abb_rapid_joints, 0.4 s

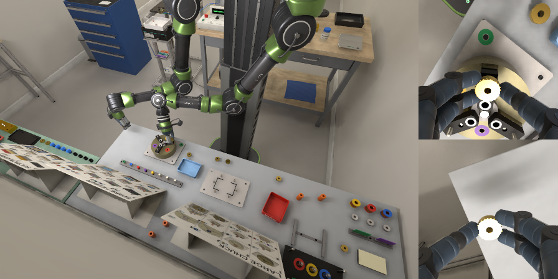R joints 33 4 97 -35 -81 -118, 421 -514 915, 0 0 -100, 8 100 0, 17, tips 0 -18 145, 12 16 146, -12 16 146. L joints -61 22 77 -40 -104 -88, 383 -190 939, -1 0 -100, 78 63 -1, 17, tips 0 19 145, 12 -16 146, -12 -15 146. Torso joints 741. Base. Camera 798 337 1808, -48 -32 -81, -50 86 -4
T_ROB_R: MoveAbsJ [32.6,4.3,96.6,-35.2,-81.1,-118.4], vmax, fine, tool0;
T_ROB_R: g_MoveTo 16.5;
T_ROB_R: Set_thumb [0.0,-17.6,144.8];
T_ROB_R: Set_index [11.5,15.9,146.2];
T_ROB_R: Set_middle [-11.5,16.1,145.8];
T_ROB_L: MoveAbsJ [-61.4,21.7,77.2,-40.1,-103.7,-87.8], vmax, fine, tool0;
T_ROB_L: g_MoveTo 17.0;
T_ROB_L: Set_thumb [0.0,18.7,145.0];
T_ROB_L: Set_index [11.5,-16.0,146.4];
T_ROB_L: Set_middle [-11.5,-14.9,146.2];
Set_torso [741.3];
Set_base [0.0,0.0,0.0];

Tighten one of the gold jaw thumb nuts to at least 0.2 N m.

T_ROB_R: MoveAbsJ [32.6,4.3,96.6,-35.2,-81.2,-118.4], vmax, fine, tool0;
T_ROB_R: g_MoveTo 1.7;
T_ROB_R: Set_thumb [0.0,-9.2,141.8];
T_ROB_R: Set_index [11.5,8.8,144.1];
T_ROB_R: Set_middle [-11.5,7.4,142.8];
T_ROB_L: MoveAbsJ [-61.4,16.6,84.5,-38.1,-89.3,-109.1], vmax, fine, tool0;
T_ROB_L: g_MoveTo 2.2;
T_ROB_L: Set_thumb [0.0,12.4,143.1];
T_ROB_L: Set_index [11.5,-9.8,144.4];
T_ROB_L: Set_middle [-11.5,-10.3,145.0];
Set_base [0.1,-0.1,0.0];
